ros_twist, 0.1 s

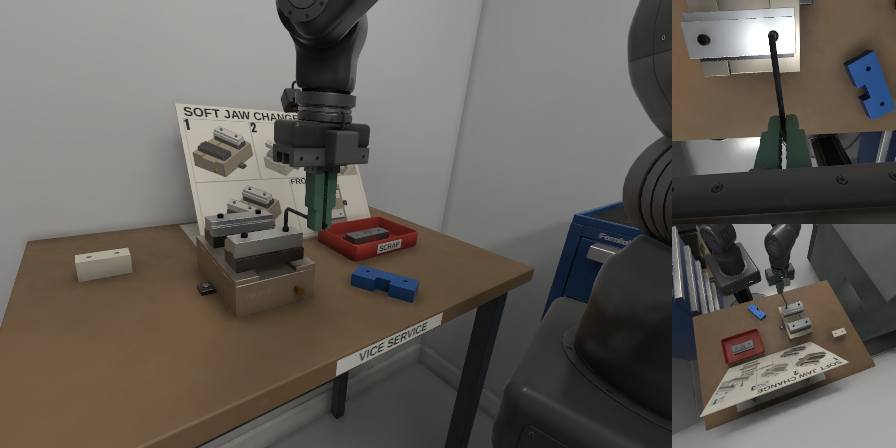R 415 125 137, 0 -1 -100, -16 -99 1, 4. Camera 133 419 265, 62 -72 -31, -74 -67 7

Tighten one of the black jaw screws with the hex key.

twist: {linear: {x: 0.031, y: 0.078, z: -0.004}, angular: {x: 0.01, y: -0.04, z: -1.09}}
gripper: {position: 0.000}
